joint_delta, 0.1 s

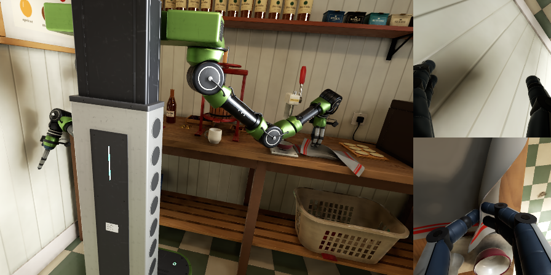R joints 63 49 77 30 -108 132, 398 -758 971, -14 2 -99, -99 0 14, 0, tips 0 -9 146, 12 7 145, -12 8 146. L joints 73 -11 127 -28 -112 -36, 136 600 779, 9 61 -79, -75 -48 -46, 126, tips 0 75 145, 12 -74 147, -12 -74 147. Torso joints 504. Camera -713 -379 1263, 94 15 -29, 19 -98 10

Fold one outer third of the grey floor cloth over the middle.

R498507481508504506500t500503499i500498500m500497499 L500500500500500500500
